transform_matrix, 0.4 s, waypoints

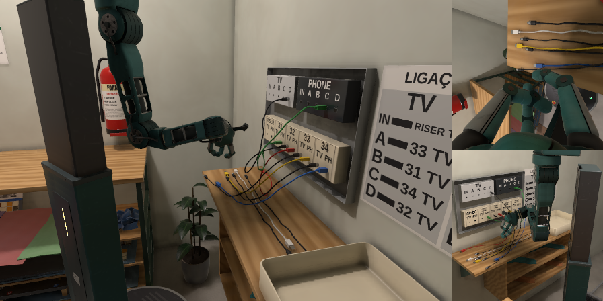R 355 -190 170, 49 34 -80, -74 -32 -59, 27, tips 0 30 106, 16 9 152, -15 9 152. Base. Camera -421 -826 493, 75 60 -30, 63 -78 1
matrix: 0.455 -0.741 0.494 0.355 -0.885 -0.318 0.339 -0.190 -0.094 -0.591 -0.801 0.170; gripper: 0.027; thumb: 0.000 0.030 0.106; index: 0.016 0.009 0.152; middle: -0.015 0.009 0.152
base: 0.000 0.000 0.000

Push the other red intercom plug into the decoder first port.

matrix: 0.681 -0.536 0.498 0.385 -0.731 -0.471 0.493 -0.082 -0.030 -0.700 -0.713 0.066; index: 0.015 0.009 0.152; middle: -0.015 0.008 0.152
